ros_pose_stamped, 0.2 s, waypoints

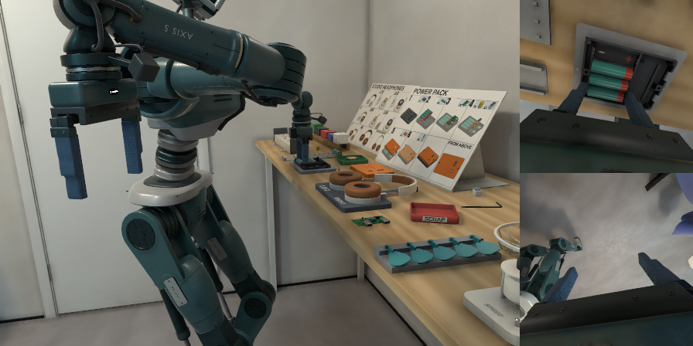R 163 -571 1075, 0 0 -100, 0 -100 0, 110. L 235 425 882, -1 0 -100, 43 -90 -1, 69. Base. Camera 499 -1011 1200, -28 93 -24, 96 27 -4
right_pose: {position: {x: 0.1634, y: -0.5712, z: 1.0754}, orientation: {x: -1.000, y: 0.000, z: 0.000, w: 0.000}}
right_gripper: {position: 0.1100}
left_pose: {position: {x: 0.2347, y: 0.4247, z: 0.8820}, orientation: {x: -0.975, y: -0.222, z: 0.003, w: 0.002}}
left_gripper: {position: 0.0689}
base: {forward: 0.0000, left: 0.0000, turn_left: 0.000}

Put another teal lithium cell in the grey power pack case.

right_pose: {position: {x: 0.1637, y: -0.5711, z: 1.0752}, orientation: {x: -1.000, y: 0.000, z: 0.000, w: 0.000}}
left_pose: {position: {x: 0.2348, y: 0.4245, z: 0.8861}, orientation: {x: -0.975, y: -0.223, z: 0.004, w: 0.000}}
left_gripper: {position: 0.0760}
base: {forward: -0.0001, left: -0.0002, turn_left: 0.000}
